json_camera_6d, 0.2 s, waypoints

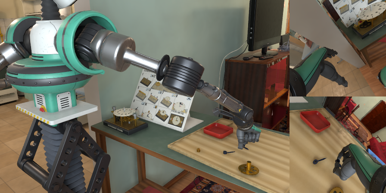R 403 209 1064, 4 95 30, 63 -25 73, 3, tips 18 33 106, 18 58 108, 7 45 63, -10 43 56, -22 42 51. L -432 49 1455, 4 95 29, -68 24 -69, 96, tips 15 12 123, 21 -106 124, 4 -106 125, -13 -107 122, -28 -104 102. Base. Camera 1390, -5 -96 -29
{"right": {"position": [0.403, 0.209, 1.064], "rotation": [-0.776, -0.155, 0.612, 0.630, -0.255, 0.734], "gripper": 0.003, "thumb": [0.018, 0.033, 0.106], "index": [0.018, 0.058, 0.108], "middle": [0.007, 0.045, 0.063], "ring": [-0.010, 0.043, 0.056], "little": [-0.022, 0.042, 0.051]}, "left": {"position": [-0.432, 0.049, 1.455], "rotation": [0.733, 0.169, -0.659, -0.679, 0.245, -0.692], "gripper": 0.096, "thumb": [0.015, 0.012, 0.123], "index": [0.021, -0.106, 0.124], "middle": [0.004, -0.106, 0.125], "ring": [-0.013, -0.107, 0.122], "little": [-0.028, -0.104, 0.102]}, "base": [0.000, 0.000, 0.000]}

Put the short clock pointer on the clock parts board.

{"right": {"position": [0.415, 0.228, 1.062], "rotation": [-0.771, -0.152, 0.618, 0.634, -0.260, 0.728], "gripper": 0.001, "thumb": [0.018, 0.039, 0.103], "index": [0.020, 0.051, 0.104], "middle": [0.007, 0.045, 0.063], "ring": [-0.010, 0.043, 0.056], "little": [-0.022, 0.042, 0.052]}, "left": {"position": [-0.432, 0.049, 1.455], "rotation": [0.733, 0.169, -0.659, -0.679, 0.245, -0.692], "gripper": 0.096, "thumb": [0.015, 0.012, 0.123], "index": [0.021, -0.106, 0.124], "middle": [0.004, -0.106, 0.125], "ring": [-0.013, -0.107, 0.122], "little": [-0.028, -0.104, 0.102]}, "base": [0.000, 0.000, 0.000]}
